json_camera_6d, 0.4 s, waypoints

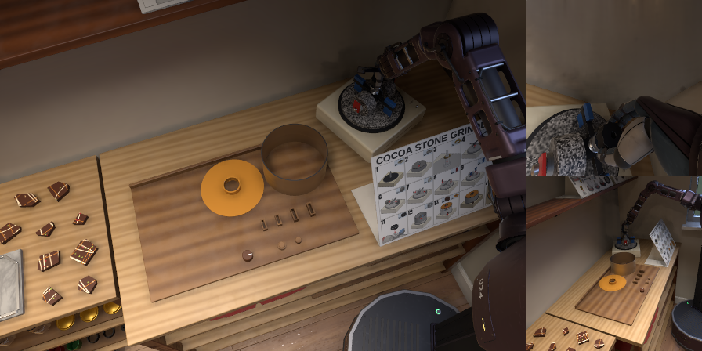R 337 -281 1212, 4 47 88, 18 -87 46, 34, tips 13 15 104, 21 61 105, 4 61 105, -8 36 47, -18 35 42. Base. Camera 1156, -7 -47 -88
{"arm": {"position": [0.337, -0.281, 1.212], "rotation": [-0.983, -0.143, 0.115, 0.180, -0.871, 0.456], "gripper": 0.034, "thumb": [0.013, 0.015, 0.104], "index": [0.021, 0.061, 0.105], "middle": [0.004, 0.061, 0.105], "ring": [-0.008, 0.036, 0.047], "little": [-0.018, 0.035, 0.042]}, "base": [0.000, 0.000, 0.000]}

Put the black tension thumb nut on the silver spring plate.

{"arm": {"position": [0.337, -0.280, 1.213], "rotation": [-0.984, -0.140, 0.114, 0.177, -0.871, 0.459], "gripper": 0.058, "thumb": [0.013, 0.003, 0.104], "index": [0.020, 0.075, 0.105], "middle": [0.005, 0.075, 0.105], "ring": [-0.008, 0.035, 0.050], "little": [-0.018, 0.034, 0.045]}, "base": [0.000, 0.000, 0.000]}
